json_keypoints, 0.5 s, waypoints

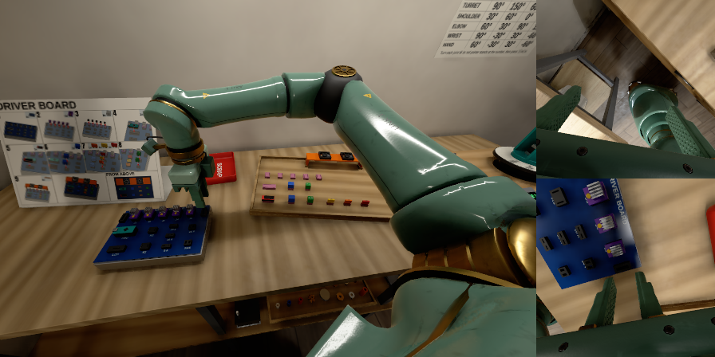R 527 -111 90, 1 1 -100, 81 -59 0, 26. L 452 359 236, 0 0 -100, 0 -100 0, 110. Base. Head -38 40. Camera 182 -52 412, 61 -47 -64, -61 -79 0
{"right": {"points": [526.2, -112.3, 210.4, 508.9, -97.6, 90.3, 546.0, -124.8, 90.4]}, "left": {"points": [451.8, 359.6, 356.5, 451.7, 294.4, 236.6, 451.6, 424.4, 236.4]}, "base": [0.0, 0.0, 0.000], "head": [-0.657, 0.696]}

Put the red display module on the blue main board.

{"right": {"points": [482.7, -257.4, 194.4, 465.7, -242.0, 74.3, 500.6, -272.0, 74.4]}, "left": {"points": [451.5, 359.3, 356.6, 451.6, 294.3, 236.6, 451.4, 424.3, 236.6]}, "base": [0.1, 0.1, 0.000]}
